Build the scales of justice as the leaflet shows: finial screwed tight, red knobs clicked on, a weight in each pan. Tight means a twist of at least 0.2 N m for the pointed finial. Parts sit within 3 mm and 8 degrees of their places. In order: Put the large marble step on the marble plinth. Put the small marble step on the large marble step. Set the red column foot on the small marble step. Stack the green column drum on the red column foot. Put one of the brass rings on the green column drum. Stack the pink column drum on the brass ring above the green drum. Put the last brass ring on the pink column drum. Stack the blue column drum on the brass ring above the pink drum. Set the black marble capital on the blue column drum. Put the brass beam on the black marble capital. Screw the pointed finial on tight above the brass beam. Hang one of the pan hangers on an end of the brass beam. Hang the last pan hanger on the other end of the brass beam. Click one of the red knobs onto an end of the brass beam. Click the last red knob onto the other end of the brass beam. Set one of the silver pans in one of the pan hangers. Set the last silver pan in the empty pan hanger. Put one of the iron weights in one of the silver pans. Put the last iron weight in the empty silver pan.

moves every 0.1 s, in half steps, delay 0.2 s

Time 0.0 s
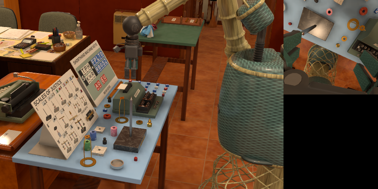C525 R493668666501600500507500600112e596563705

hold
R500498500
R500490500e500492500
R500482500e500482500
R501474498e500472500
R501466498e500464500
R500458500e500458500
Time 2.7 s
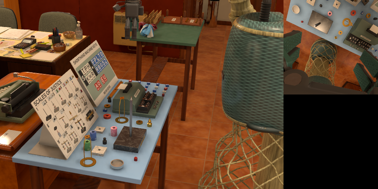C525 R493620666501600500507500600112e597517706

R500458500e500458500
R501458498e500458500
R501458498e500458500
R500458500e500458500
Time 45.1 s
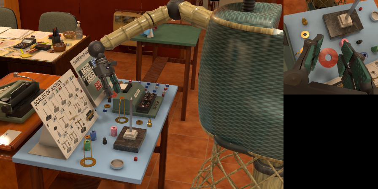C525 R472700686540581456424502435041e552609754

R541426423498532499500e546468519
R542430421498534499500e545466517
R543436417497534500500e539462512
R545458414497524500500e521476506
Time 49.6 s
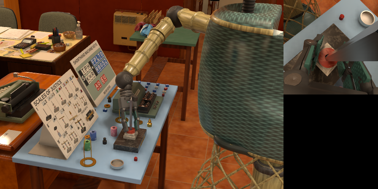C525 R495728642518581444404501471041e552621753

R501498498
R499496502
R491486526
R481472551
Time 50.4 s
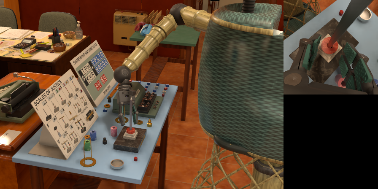C525 R491723651517580443404501473051e556618756

R411512455500518500500
R408518446500520500500
R407520440500520500500
R407518437499520502500e429516449
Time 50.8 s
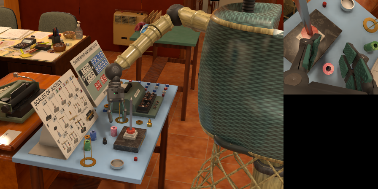C525 R473723649510580441401502485051e546620750

R409518434499520502500e431518445
R414518438499520502500e435522443
R429514449500516503500e449512454
R449512464500512503500e462512464
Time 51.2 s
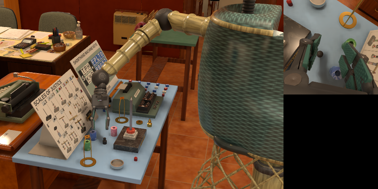C525 R453727637502580440400502499051e530624738

R474506481
R490500493500504500500
R501502498500502500500
hold
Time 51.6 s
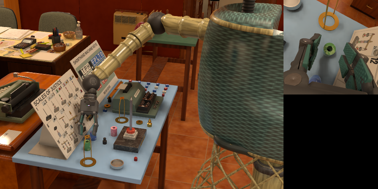C525 R444729631498580440400501505051e526625734

R501504498500500500495
R499518494
R500534490
R501548486
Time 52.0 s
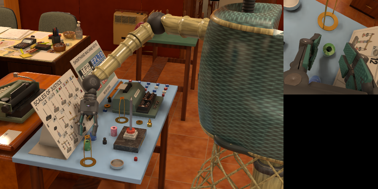C525 R444729631497580440400501506051e525625733

R499550484
R501544486
R502530491
R501514496
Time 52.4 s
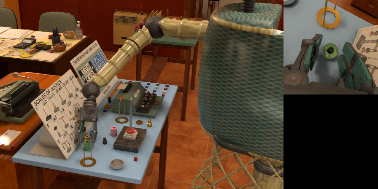C525 R444738628498580440400502506046e523631730

hold
hold
hold
R501500498500500503477
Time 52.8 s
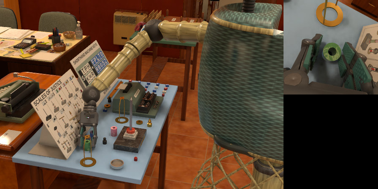C525 R444743627498580440400501506046e522633729

Re503508502
R500500500500500500500
hold
hold
hold
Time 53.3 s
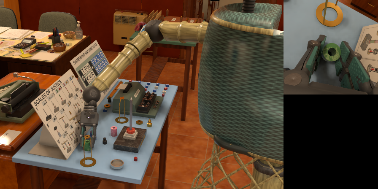C525 R444743627497580440400500506031e523634729

R501484498
R506456499
R516426499501500498500
R530408500
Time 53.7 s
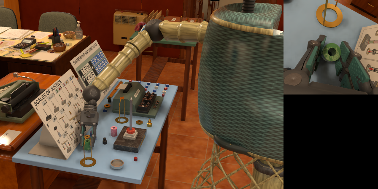C525 R444740627497580440400501506031e523633730

R541400499e524426531
R547400501e532432534
R550402500
R550400500
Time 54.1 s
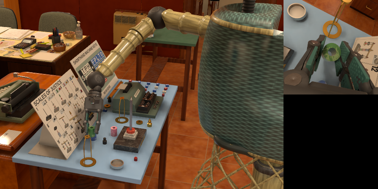C525 R451721627497580441400501507031e526618735

R550402500
R548400499e542436527
R553404503e548442529
R560408510e558446533
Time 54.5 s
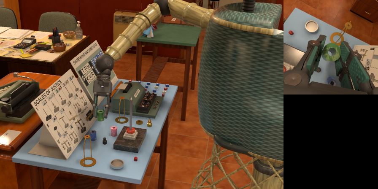C525 R463697627496580441400500507031e536598742

R568420523
R578440539
R582462554
R580484563
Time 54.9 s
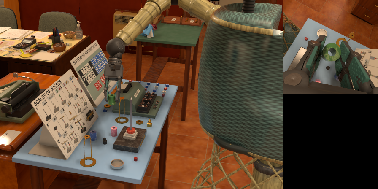C525 R477680631496580441400500507031e551587750

R571496559e592512547
R555500547
R534500531
hold
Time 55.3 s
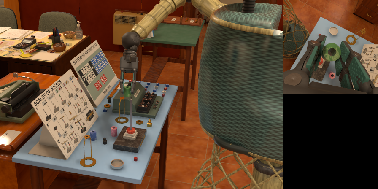C525 R491678642496580440400501507031e566587758

hold
R498500499
hold
R501502498
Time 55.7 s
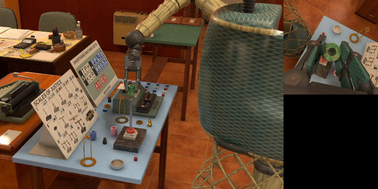C525 R494678645497580440400501506031e572588760

R500506497
R500510497502500501500
R500510497
R501510498
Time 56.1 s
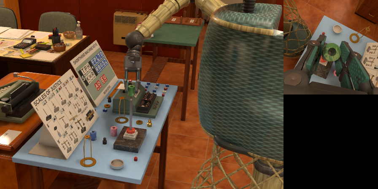C525 R494679645497580440400501506031e572588760

R501512498
R500512500
R498510499
R498510499
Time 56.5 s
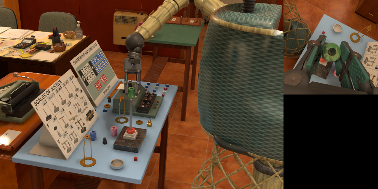C525 R494682644497581441400501506031e571589760

hold
hold
hold
R501512498
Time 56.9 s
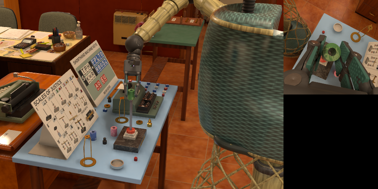C525 R494684644497581441400501506031e570589760

R501526498
R500544500e490524503
R500556500e486530502
R500568500e480534497
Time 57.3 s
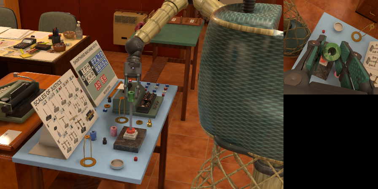C525 R494689644497581441400501506031e568592760

R501578498e475538494
R501582498e473542492
R501580498e473538492
R501580498e475538494
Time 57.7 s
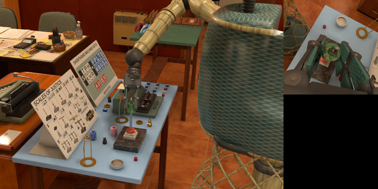C525 R494705644497580441400501506031e563601759

R501578498e476540492
R501566498e482534494
R500550500
R500524500
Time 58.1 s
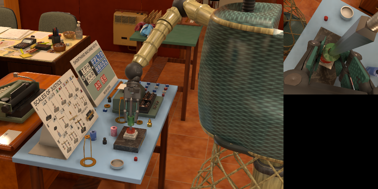C525 R494720644497580441400501506031e559607757

R501508498
hold
hold
R500500500500500500519
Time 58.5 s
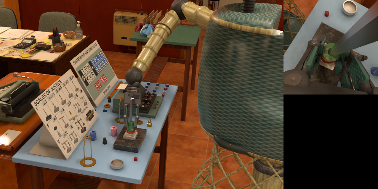C525 R494725644497581441400501506031e557611757

hold
hold
hold
R500492513
